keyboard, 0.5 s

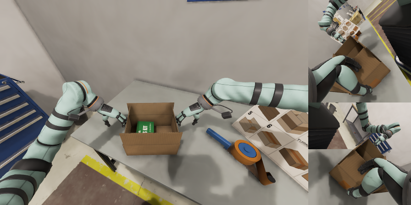R 151 388 298, 0 100 0, -100 0 -2, 53, tips 13 6 104, 17 73 106, 4 72 105. L -176 389 291, 0 100 0, -100 0 -2, 53, tips 13 -6 105, 18 -73 105, 4 -71 105. Base. Head 0 33. Camera 566, 0 66 76, 100 0 0

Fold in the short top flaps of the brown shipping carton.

R> a42 f47 s1 middle 0 2 0 L> d41 f44 w1 z2 middle 0 -1 0
